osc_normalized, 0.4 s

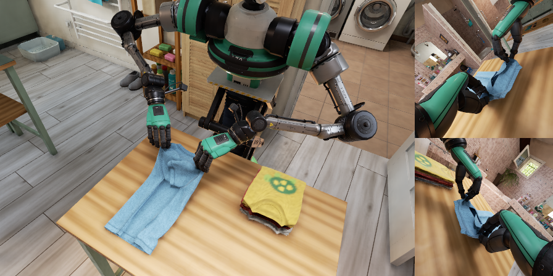R 416 -116 97, 22 20 -95, 71 63 30, 0, tips 16 43 122, 20 58 126, 4 56 125, -13 51 121, -27 53 109. L 429 37 98, 22 -20 -96, -72 63 -29, 0, tips 17 -45 122, 21 -59 127, 4 -56 126, -13 -51 122, -28 -53 109. Base. Camera 922 263 745, -65 -29 -70, -46 89 6

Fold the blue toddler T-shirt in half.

[0.265, -0.009, 0.191, -0.047, 0.062, -0.246, 1.00, 0.000, 0.000, 0.000, 0.000, 0.000, 0.000, -0.002, -0.006, -0.005, 0.000, 0.000, 0.000, 0.000, 0.000, 0.000, 0.240, -0.008, 0.186, 0.044, 0.068, 0.248, 0.99, 0.000, 0.000, 0.000, 0.000, 0.000, 0.000, 0.000, 0.000, 0.000, 0.000, 0.006, 0.000, 0.000, 0.000, 0.000, 0.000, 0.000, 0.000]
